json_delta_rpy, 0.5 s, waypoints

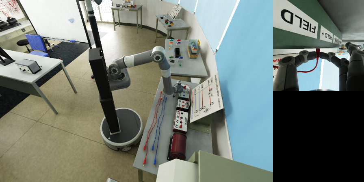R 745 -128 78, 88 28 -37, -32 94 -5, 6, tips 0 -17 157, 30 95 176, 0 12 160, -30 94 176. Base. Camera -4 -1007 1062, 16 70 -70, 97 -25 -3

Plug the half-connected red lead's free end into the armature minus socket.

{"arm": {"position": {"x": 0.5, "y": -0.3, "z": -8.9}, "rotation": {"roll": -0.1, "pitch": 0.2, "yaw": 0.0}, "grip": 0.00, "thumb": {"thumb_x": 0.0, "thumb_y": 12.6, "thumb_z": -6.9}, "index": {"index_x": 0.0, "index_y": -1.0, "index_z": 0.0}, "middle": {"middle_x": 0.0, "middle_y": -21.8, "middle_z": -14.0}, "ring": {"ring_x": 0.0, "ring_y": 0.8, "ring_z": 0.1}}}
